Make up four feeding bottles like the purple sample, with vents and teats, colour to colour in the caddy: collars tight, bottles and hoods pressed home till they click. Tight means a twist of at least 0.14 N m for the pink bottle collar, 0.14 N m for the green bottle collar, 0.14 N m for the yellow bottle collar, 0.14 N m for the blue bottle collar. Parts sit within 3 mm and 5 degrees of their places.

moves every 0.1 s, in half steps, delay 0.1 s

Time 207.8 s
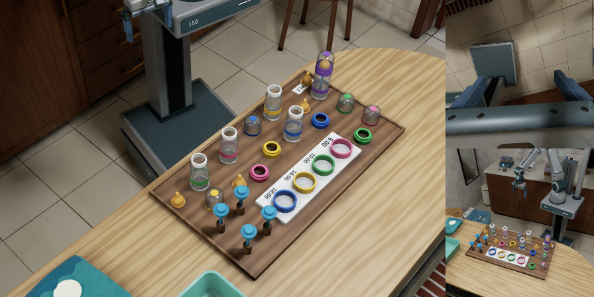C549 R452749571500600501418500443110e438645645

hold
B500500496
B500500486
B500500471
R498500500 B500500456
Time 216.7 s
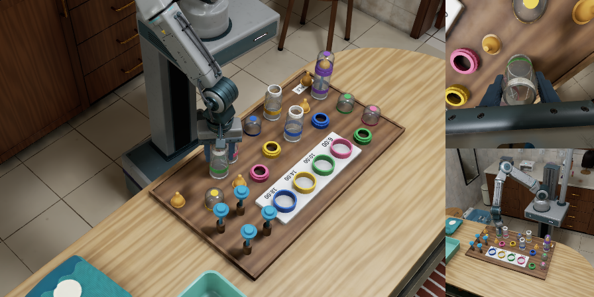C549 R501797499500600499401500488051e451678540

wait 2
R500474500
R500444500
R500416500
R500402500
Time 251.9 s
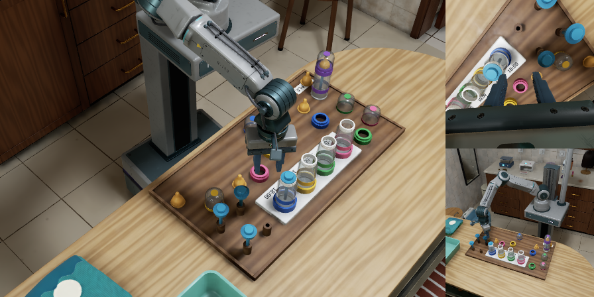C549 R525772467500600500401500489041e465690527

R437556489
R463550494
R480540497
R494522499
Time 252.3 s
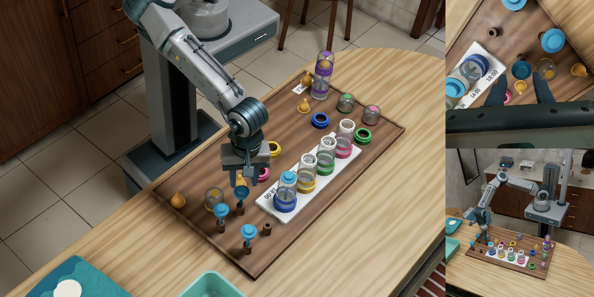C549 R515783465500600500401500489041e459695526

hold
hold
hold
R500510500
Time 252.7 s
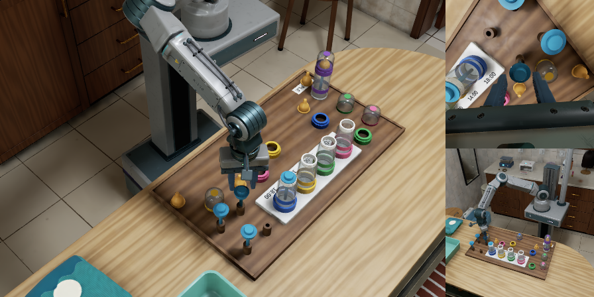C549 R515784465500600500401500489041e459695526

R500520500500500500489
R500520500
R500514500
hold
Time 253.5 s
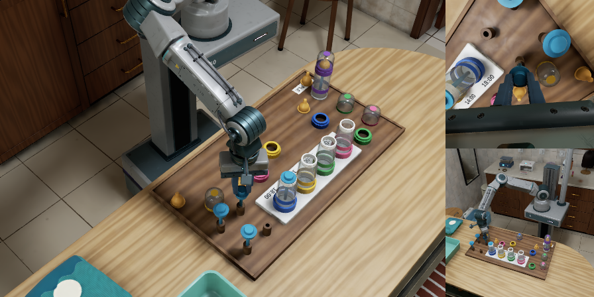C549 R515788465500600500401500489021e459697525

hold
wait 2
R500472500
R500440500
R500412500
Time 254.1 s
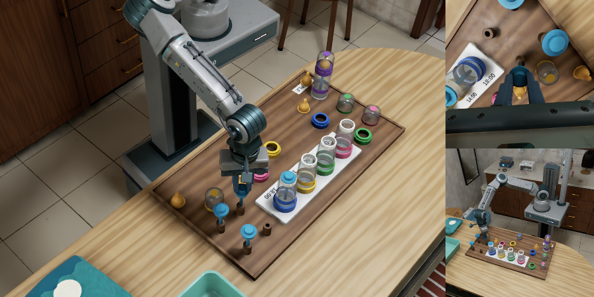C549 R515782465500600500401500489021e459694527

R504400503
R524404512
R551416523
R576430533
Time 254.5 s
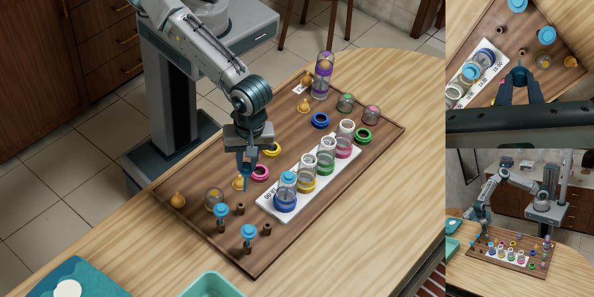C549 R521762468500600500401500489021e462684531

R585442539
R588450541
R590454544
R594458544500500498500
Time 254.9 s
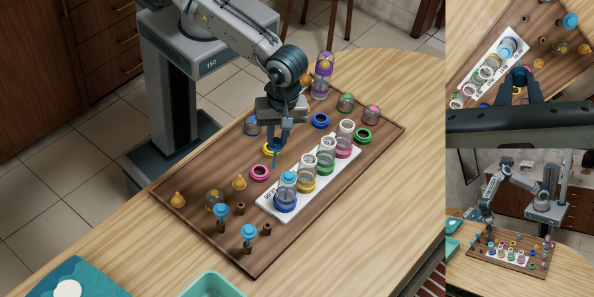C549 R539750477499600500401499489021e472678532

R592468544
R581498538
R564532529
R536570516
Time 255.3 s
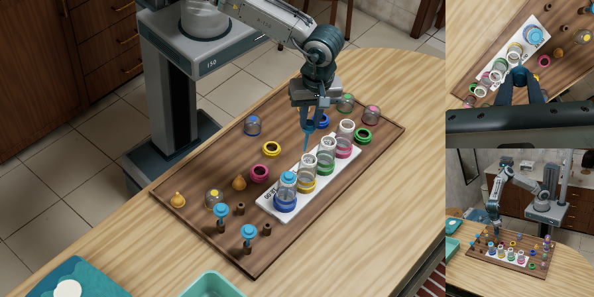C549 R557750485500600500401500489021e483677531

R511594506
R500600500
R500590500
R500568500
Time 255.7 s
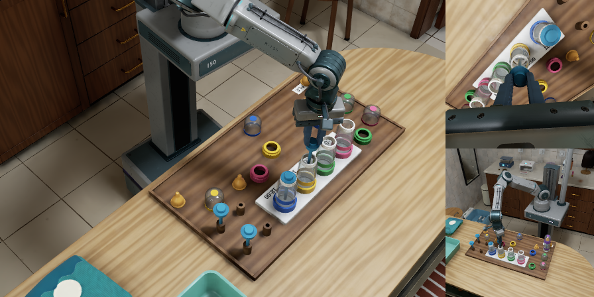C549 R558770486500600500401500489021e484685526

R498544502
R498522502
R500506500
hold
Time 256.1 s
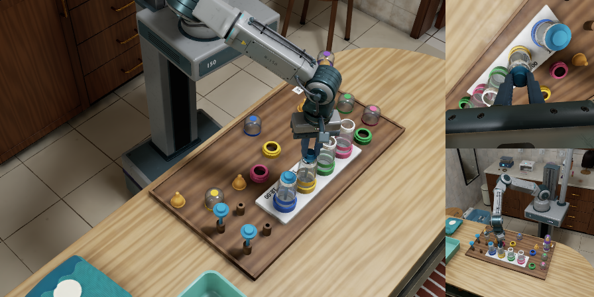C549 R558776486500600500401500489021e484688525

hold
R500500500
R500504500
R500512500
R500518500
R500516500
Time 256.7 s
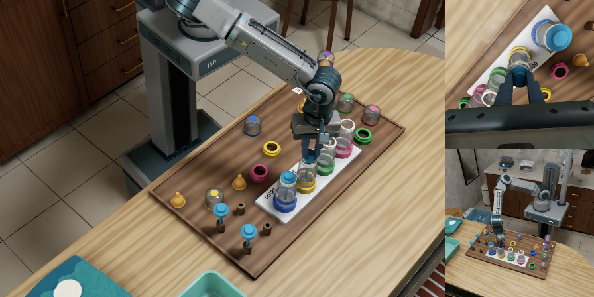C549 R558778486500600500401500489021e484689524

R500512500
hold
R500502500
hold
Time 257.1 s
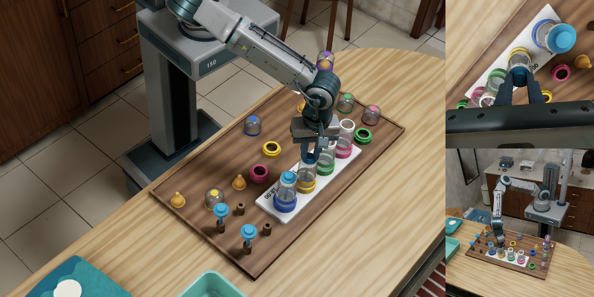C549 R558780486500600500401500489021e485690524

hold
R500500500500500500511
hold
hold
hold
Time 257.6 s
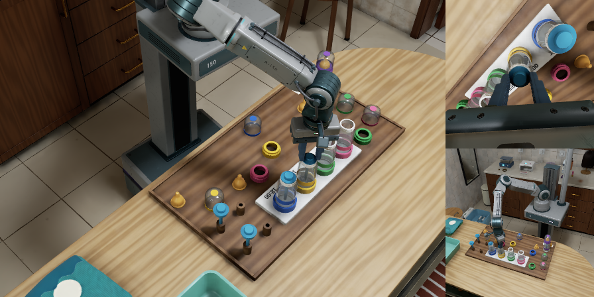C549 R558780486500600500401500489032e485690524

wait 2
R498472500
R493444493
R476430472
R458434448
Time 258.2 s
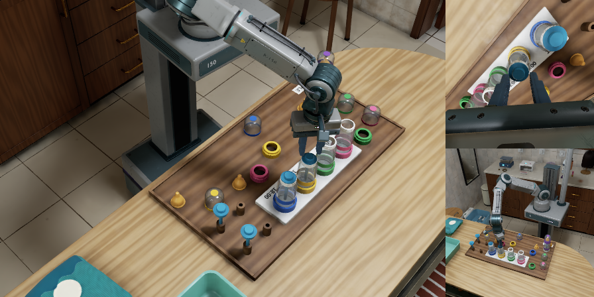C549 R556770483500600500401500489032e483686526

R443456429
R436478420500500500509
R433498416
R431512415
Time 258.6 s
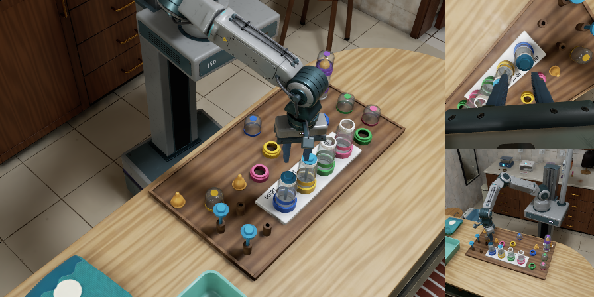C549 R543764467501600500401501489041e478689525

R431524417
R435530418
R438538421
R440546425
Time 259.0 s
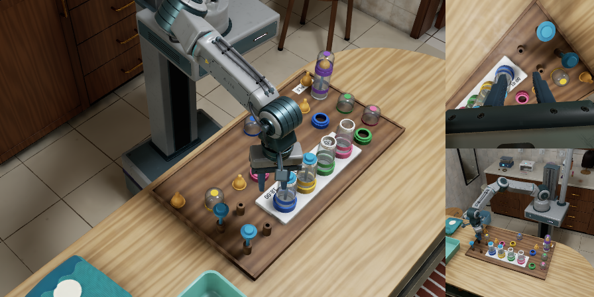C549 R529770449501600501401501489041e478700520

R446552434
R458554446
R475548465
R489536484
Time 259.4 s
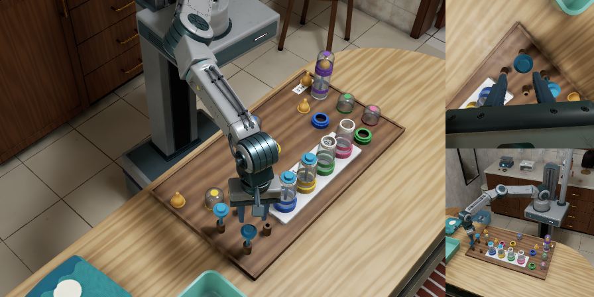C549 R520781437501600501401501489041e482713516

R495520493
hold
hold
hold
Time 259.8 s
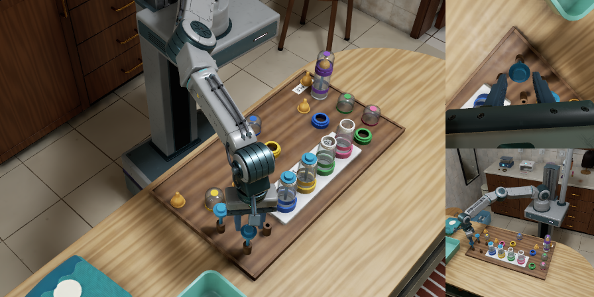C549 R519784436501600501401501489041e483715516

hold
hold
R500510500
R500520500500500500489
R500522500
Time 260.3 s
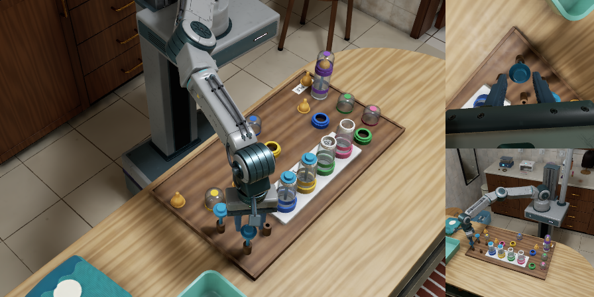C549 R519786436501600500401501489030e483716516

R500514500
R500506502
hold
hold
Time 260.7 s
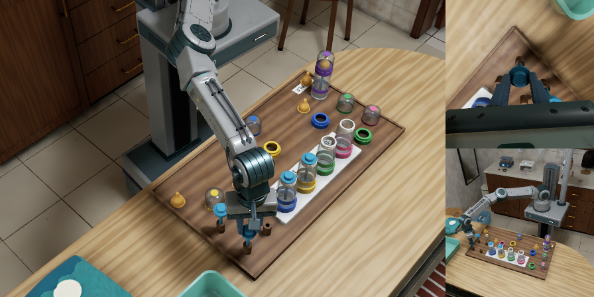C549 R519788436501600500401501489030e482717515

R500500498500500500482
hold
hold
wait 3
R500472502
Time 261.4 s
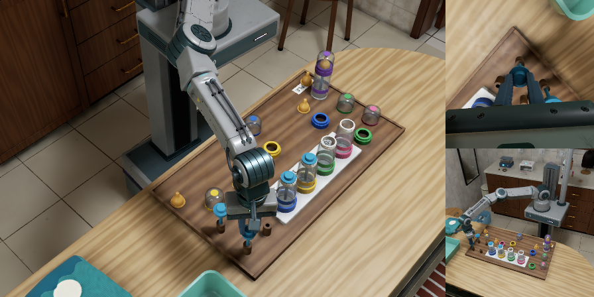C549 R519788436500600500401500489021e483717515

R500440502
R500412500
R504400503
R519404521
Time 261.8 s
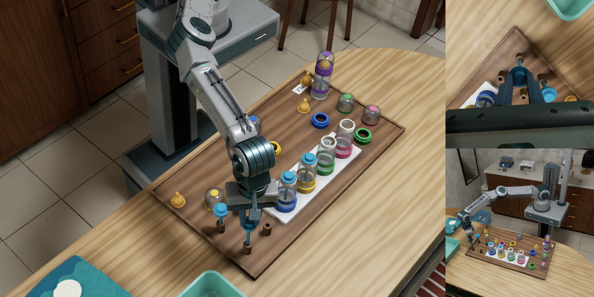C549 R519774436501600500401501489021e483709517

R535416545
R550436561e485428526
R561450571
R566462578
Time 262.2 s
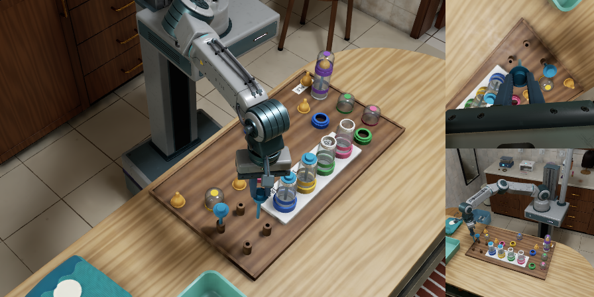C549 R527758446500600500401500489021e480694522

R567466582
R567470582
R569472583
R571476583
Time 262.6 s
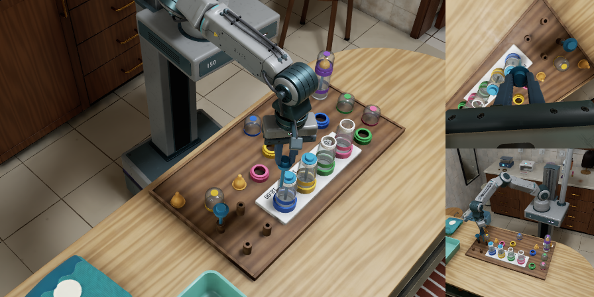C549 R542751464500600500401500489021e480683528

R569478583
R569482583
R571484583
R571488583
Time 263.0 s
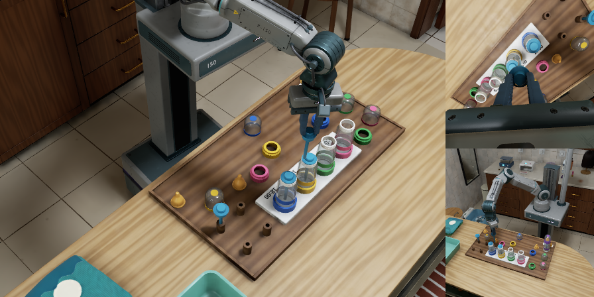C549 R557746482500600500401500489021e485676532

R569494581
R561516571
R545544556
R525576531
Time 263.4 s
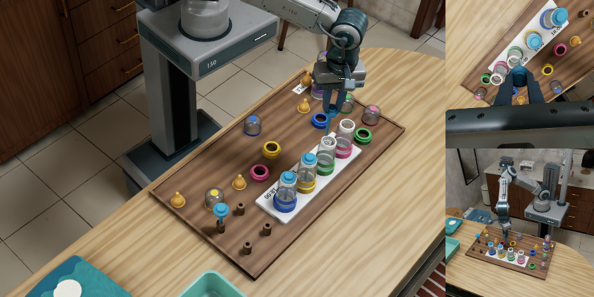C549 R570748499500600500401500489021e492674534

R509598510
R500600500
R498588500
R500566502
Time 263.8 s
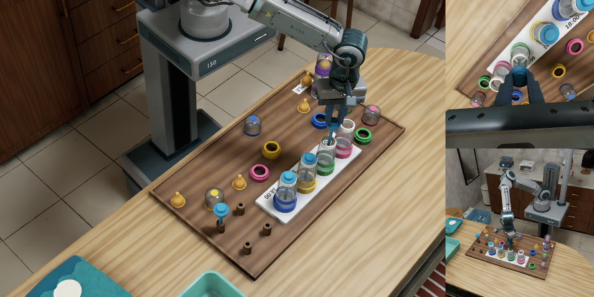C549 R572768501500600500401500489021e494681528

R500544500
R500522500
R498506500
hold
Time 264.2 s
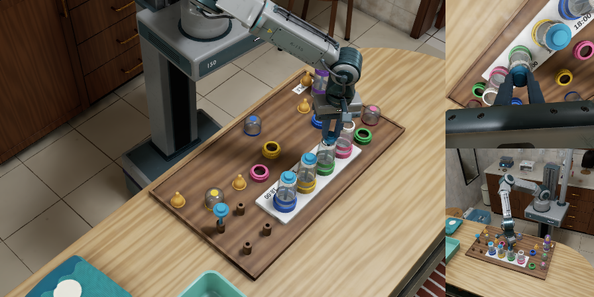C549 R572776501500600500401500489021e494684527

hold
R500502500
R500506500
R500512500
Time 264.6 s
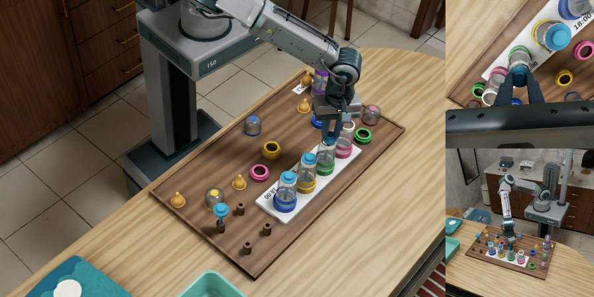C549 R572776501500600500401500489021e494684527

R500516500
R500516500
R500512500
hold
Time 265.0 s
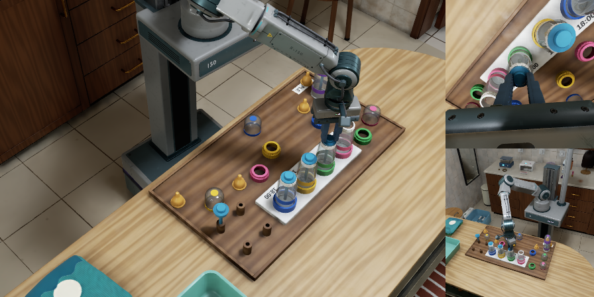C549 R572780501500600500401500489021e495686526

hold
R500500500500500500511
hold
hold
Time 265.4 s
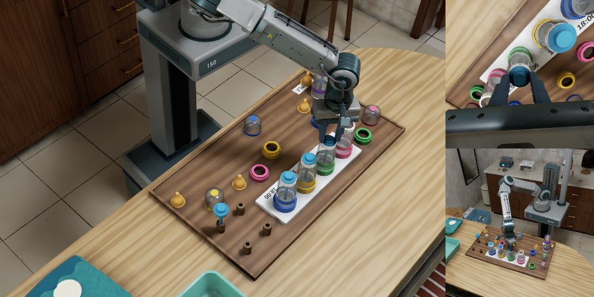C549 R572780501500600500401500489032e495686526

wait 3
R496474497
R489448494
R469434479
R446438462
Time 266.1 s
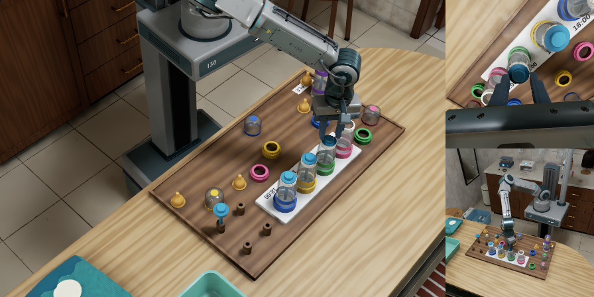C549 R571773500500600500401500489032e491682528

R428454449
R416474443
R415488439
R415498439500500500509
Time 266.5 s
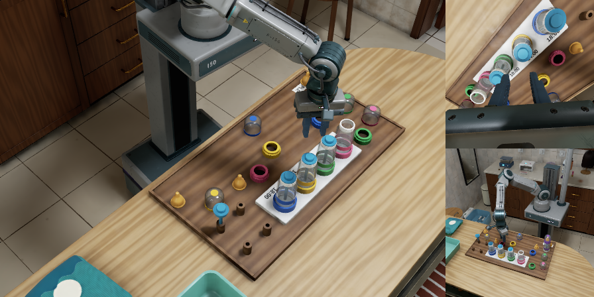C549 R555764489500600500401500489032e479680530

R413506439
R413510441
R415516441
R415520441
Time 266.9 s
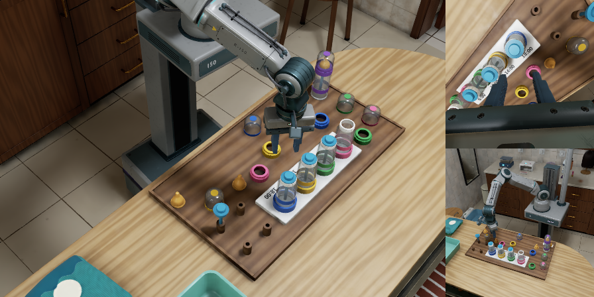C549 R536765476501600500401501489041e469684529

R415526441
R417530441
R419534442
R422538444500500502500
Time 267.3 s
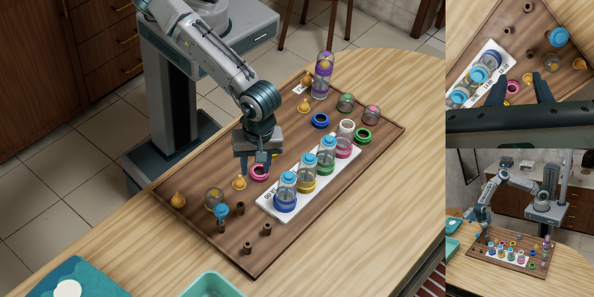C549 R518771462501600500401501489041e462691527

R429544451
R442546460
R462542473
R480534486
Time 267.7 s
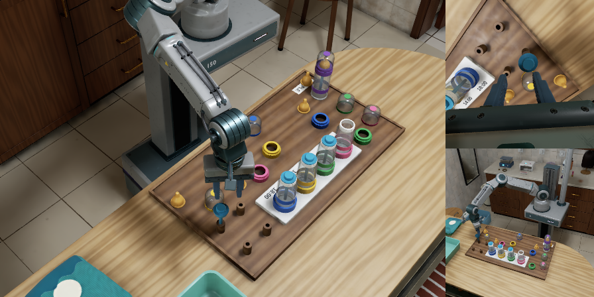C549 R504780452500600501401500489041e459700524

R493518495
hold
hold
hold
hold
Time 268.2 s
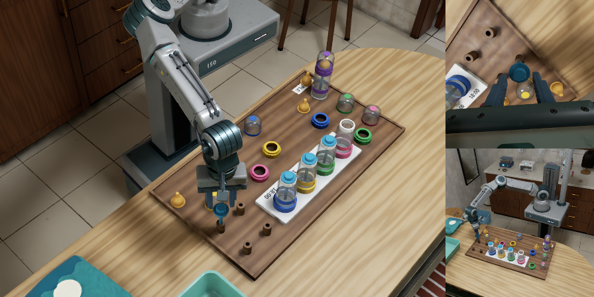C549 R502784451500600500401500489041e459702524

R500510500
R500520500500500500489
R502522500
R502514500
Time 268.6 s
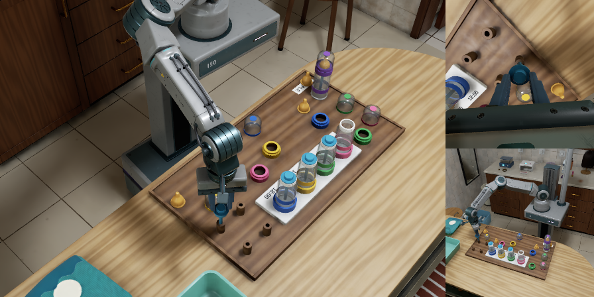C549 R503787451500600500401500489030e459703523

R500506502
hold
hold
R500500500500500500482
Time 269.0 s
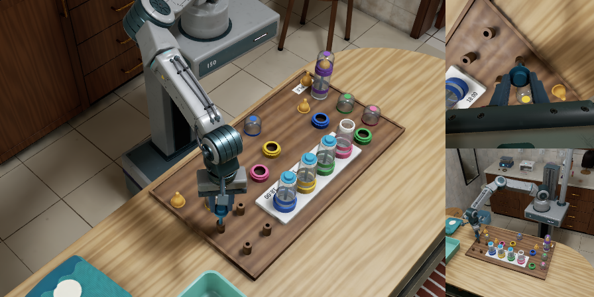C549 R503788451500600500401500489030e459704523

hold
hold
hold
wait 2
R500474500
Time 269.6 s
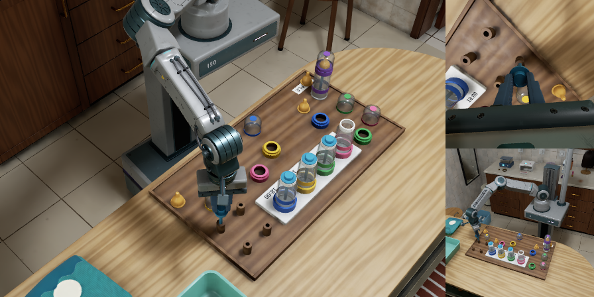C549 R503788451500600500401500489021e459704523

R500444500
R500414500
R506402503
R527412521
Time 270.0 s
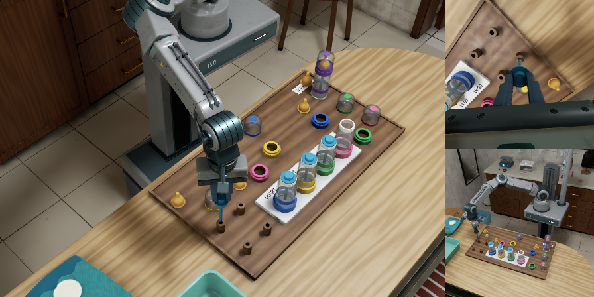C549 R503772452500600500401500489021e459696526

R552432539
R570452553
R579462558
R581470562
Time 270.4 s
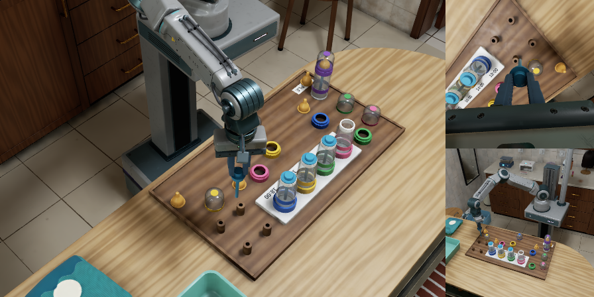C549 R516760462500600500401500489021e462686530

R582472565
R583474563
R585476563
R585476563e538466513
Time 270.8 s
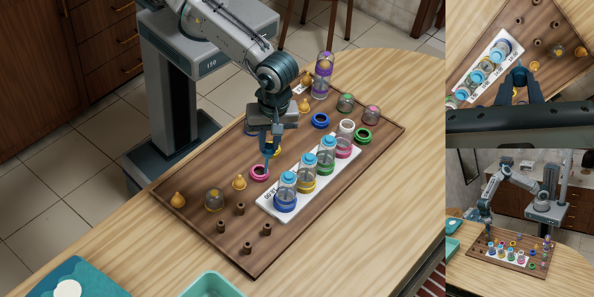C549 R534754476499600500401499489021e469678533

R582476565
R582478565
R583482563
R585482563
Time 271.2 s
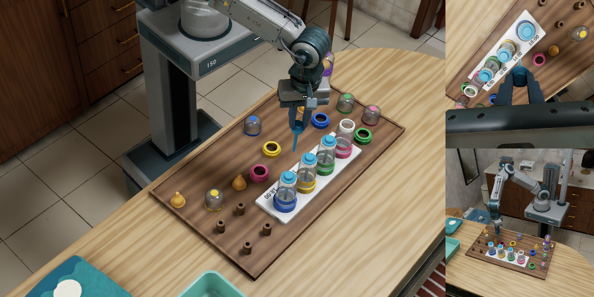C549 R552750490499600500401499489021e479672535

R584482565
R584482565
R584484565
R585488563
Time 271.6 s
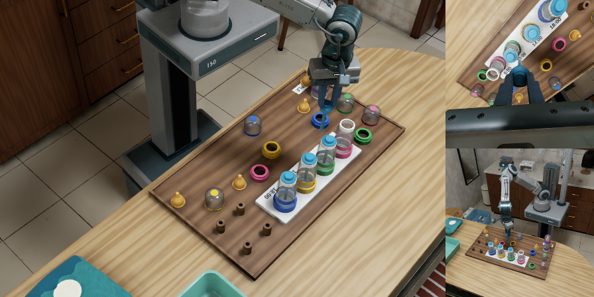C549 R570746504499600500401499489021e490670537

R583494563
R570518553
R554546540
R529576521
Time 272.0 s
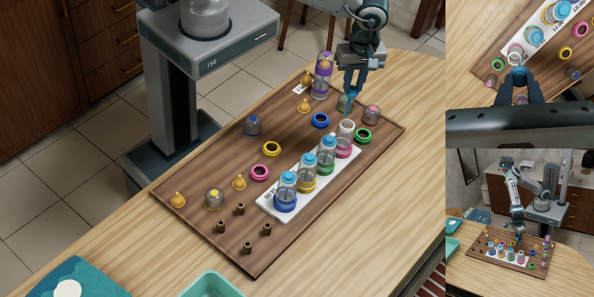C549 R585750516499600500401499489021e502671536

R509596508
R500596502
R498586500
R500566500
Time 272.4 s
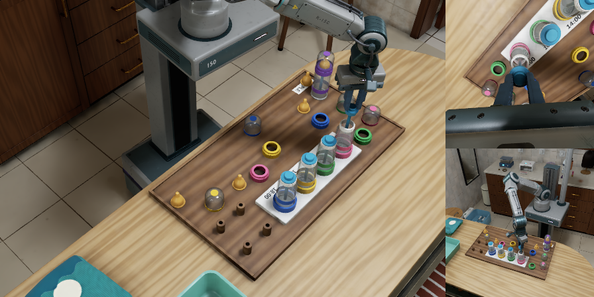C549 R587770517499600500401499489021e506679531

R500544500
R498520500
R498506500
hold
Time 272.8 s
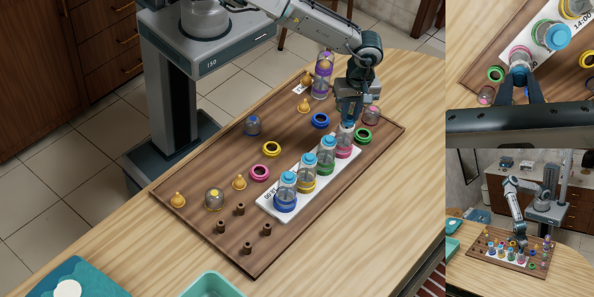C549 R587776517500600500401500489021e507682530

hold
R500510500
R500520500
R500520500
R500512500
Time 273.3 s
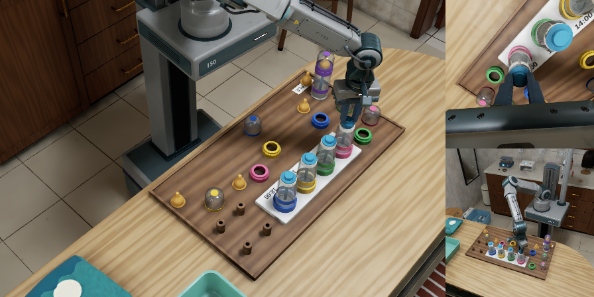C549 R587779517499600500401500489021e507683529

hold
hold
R500500500
hold
R500500500500500500511
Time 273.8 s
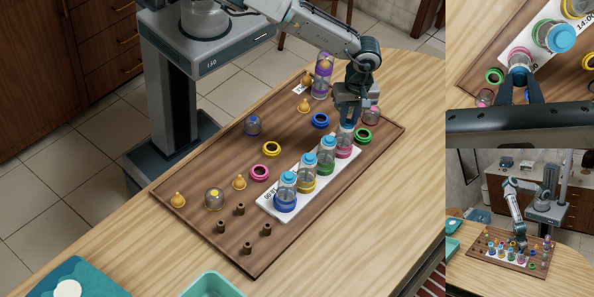C549 R587780517500600500401500489021e508684529

hold
hold
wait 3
R500472502
R494446509
